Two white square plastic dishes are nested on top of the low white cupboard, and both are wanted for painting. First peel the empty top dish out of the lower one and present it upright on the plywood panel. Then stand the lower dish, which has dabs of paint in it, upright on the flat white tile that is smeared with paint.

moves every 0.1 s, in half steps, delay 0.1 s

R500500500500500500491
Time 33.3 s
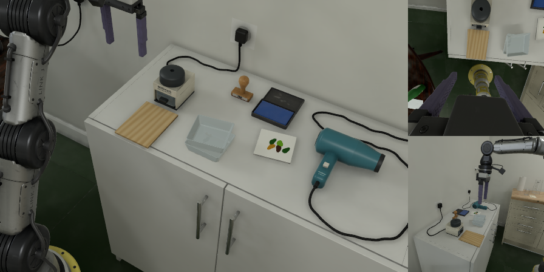C545 R458651468500600500586500449080e438589398

R513516497501498498500
R535540493500496494483
R553558489501492490500
R565570488502490486487
R570576487502488484500
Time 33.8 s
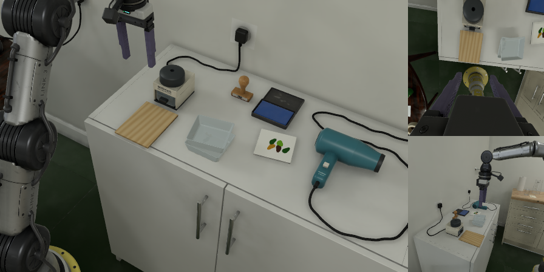C545 R467661467506600501588495453052e439589398

R570578485503486482487
R570580487501486482500
R567582489501486482492
R560580491502488484500
R553576493502490486500
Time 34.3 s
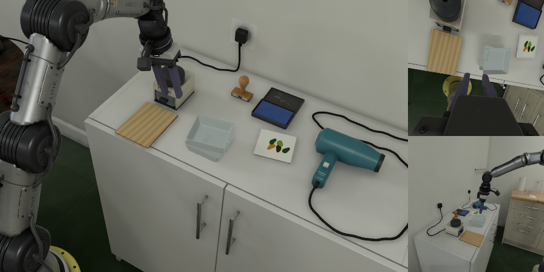C545 R484681463520598503591482464026e445592400

R542568497501492490500
R529556499502496494500
R515538500501498496500
hold
R500502500
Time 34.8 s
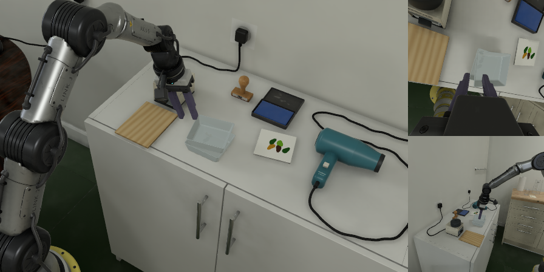C545 R494698463528596506592475469026e450598404

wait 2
R504512501
R510532503
R514546504
R514546502
R512538503
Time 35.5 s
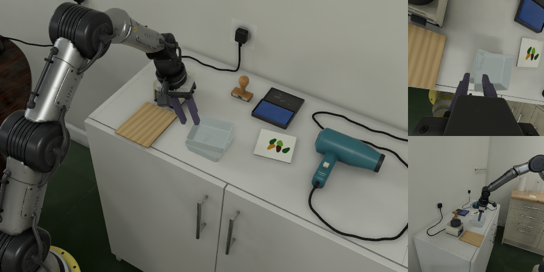C545 R496705463528596505592475469026e452601407

R508530502
R506516502
R502506501
hold
R500500500500500500474
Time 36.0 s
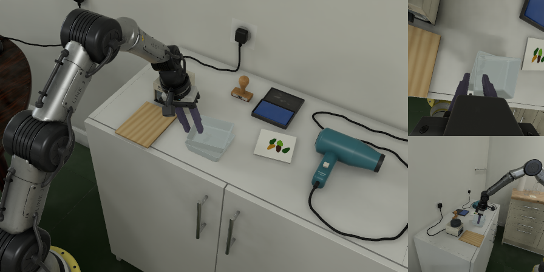C545 R498711463528596505592475469026e455605410

hold
hold
hold
hold
hold
R500484500
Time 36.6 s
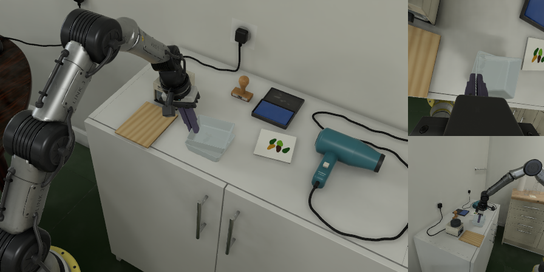C545 R498712463528596505592475469002e455605410

R500468500
R500462500
R500468500
R500480500
hold
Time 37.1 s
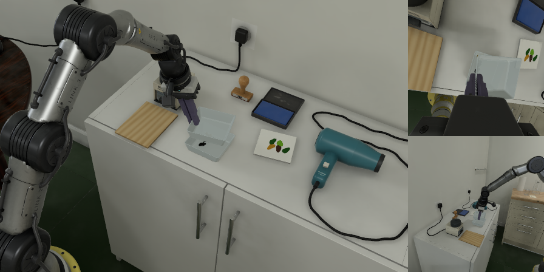C545 R498704463528596506592475469002e453602407

hold
hold
R477502510500502500500
R453504523500506500500
R433506534500508500500
R419508543500512500500
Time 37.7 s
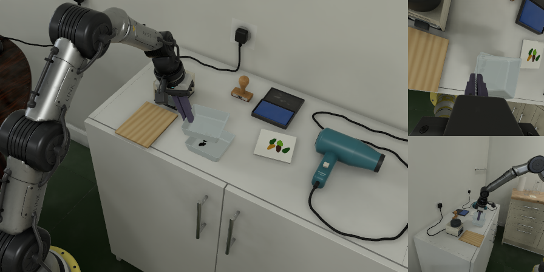C545 R494704465528596505591475468002e450602408

R414506546500514500500
R414506546499514502500
R414508546499514502500
R416510544500514500500
R426520538502510501500
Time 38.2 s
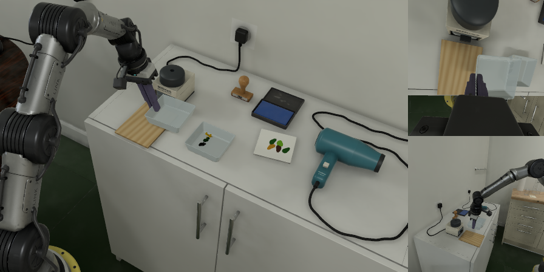C545 R469706478528596501586475456002e438607417

R442532530502506501500
R462540519
R479540509
R493532504
R498522501
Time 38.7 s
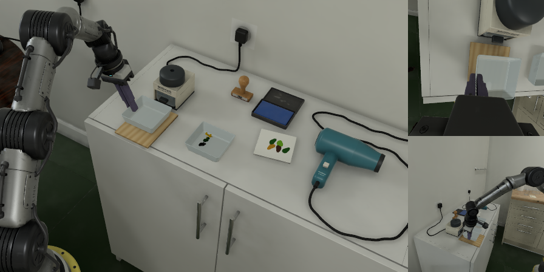C545 R455714485528596500584475451002e431614425

R498512499
hold
R500500500
hold
R500500500500502500524
hold
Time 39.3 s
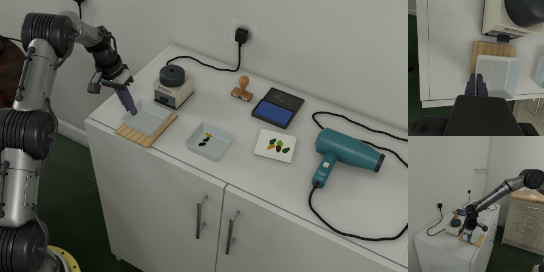C545 R455718485528596500584475451002e431616426

hold
hold
hold
hold
R494472498
R495446497
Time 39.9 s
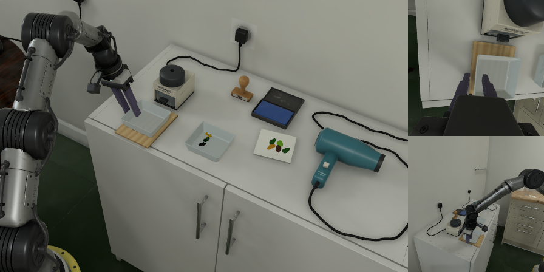C545 R455717485528596499583475450026e431616426

R521446485
R556460469
R578476463500498500500
R587492459
R590500457
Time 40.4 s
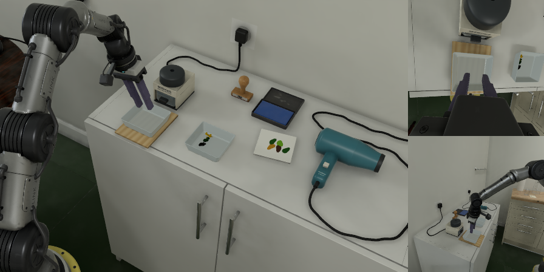C545 R465706480528596500584476451026e436607418

R590502457
R585502460
R578500464
R563500471
R547500477
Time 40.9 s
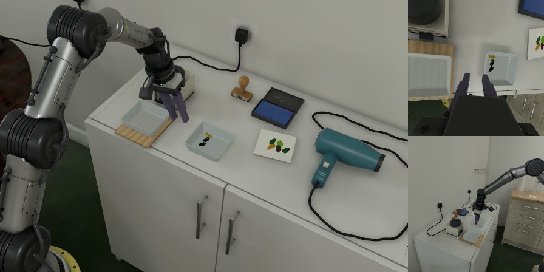C545 R489706468528596500584476451026e449605412

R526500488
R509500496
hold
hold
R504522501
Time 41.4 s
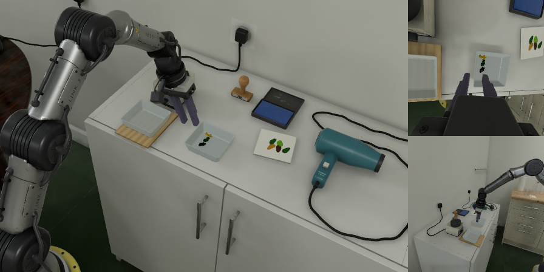C545 R495706465528596500584476451026e452605411

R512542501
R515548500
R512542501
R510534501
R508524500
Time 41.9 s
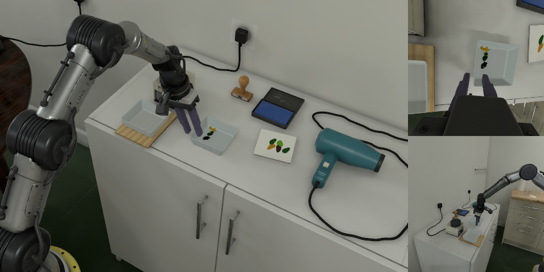C545 R498717466528596500584475451026e455610414

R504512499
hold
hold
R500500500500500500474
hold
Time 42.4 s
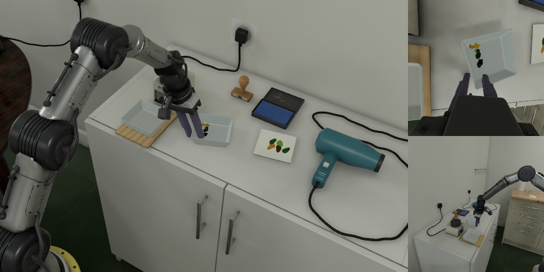C545 R499719465528596500584475451026e456612415

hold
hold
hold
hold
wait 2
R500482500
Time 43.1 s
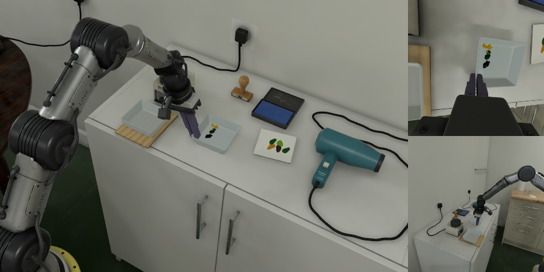C545 R499719465528596500584475451002e456612415

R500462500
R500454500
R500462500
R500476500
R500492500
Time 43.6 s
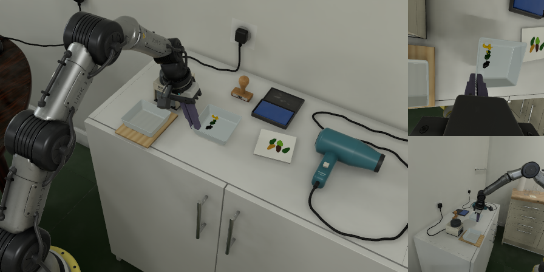C545 R499710465528596500584475451002e455608412

hold
hold
R526500496498498501500
R554500489496494501500
R577500483495488503500
R592500481493486502500
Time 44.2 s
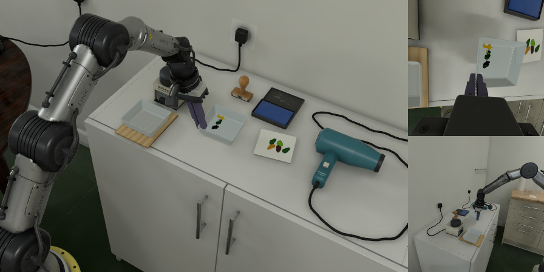C545 R505709464527596499585475453002e458609412

R598500480491484502500
R596502480491484502500
R589506482494486500500
R576514485496490501500
R554524489
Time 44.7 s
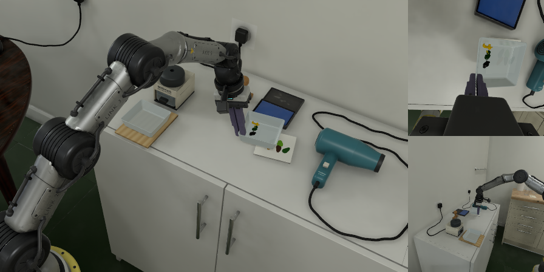C545 R528710459525597496591475467002e473618410

R535532495498498499500
R517530498
R506522500
R502512501
hold
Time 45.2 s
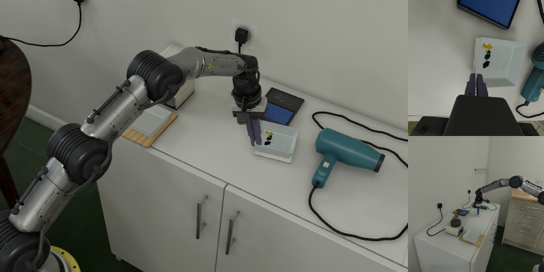C545 R539717457525597495592475471002e479626411

R499502498500500500500
hold
hold
R500502500499500502524
hold
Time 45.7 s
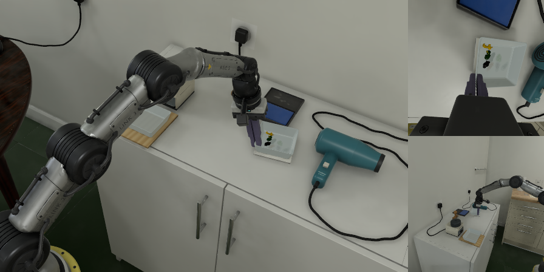C545 R539717457525597496592475470002e479626411

hold
hold
R500494500
R491468502
R485440502500500500526
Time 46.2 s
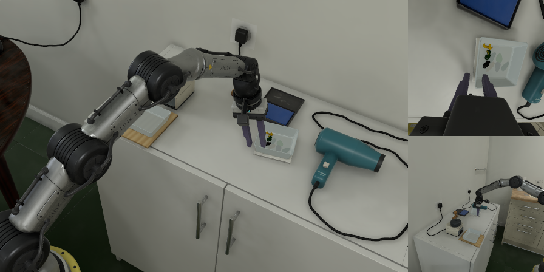C545 R539717457524597496592475471026e479626411

R480418505
R476412504498500499540
R478422505498500499529
R483440502500500500500
R491466502
